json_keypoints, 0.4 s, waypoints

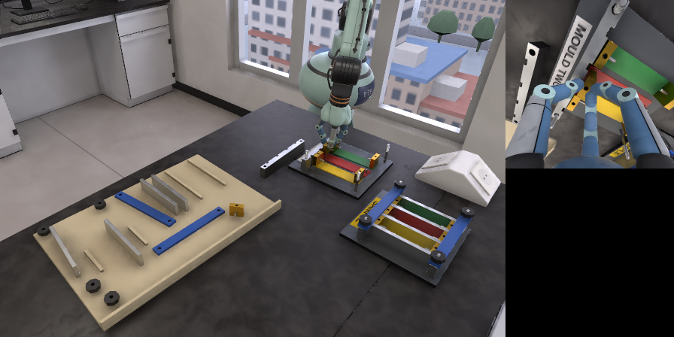R 249 -541 73, -9 2 -100, 100 2 -9, 8, tips 0 -19 147, 7 6 145, -6 6 145. Base. Camera 775 -1507 733, -54 61 -58, 75 66 0
{"arm": {"points": [260.5, -543.1, 192.2, 235.4, -541.1, 74.0, 263.4, -540.5, 71.4], "thumb": [0.0, -18.6, 147.1], "index": [6.8, 6.0, 144.7], "middle": [-6.0, 5.9, 145.1]}, "base": [0.0, 0.0, 0.000]}

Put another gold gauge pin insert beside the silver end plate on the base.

{"arm": {"points": [260.4, -543.1, 187.2, 239.1, -541.0, 68.7, 259.1, -540.5, 66.8], "thumb": [0.0, -8.4, 142.6], "index": [1.0, 0.8, 140.7], "middle": [0.9, -0.3, 140.2]}, "base": [-0.1, 0.0, 0.000]}
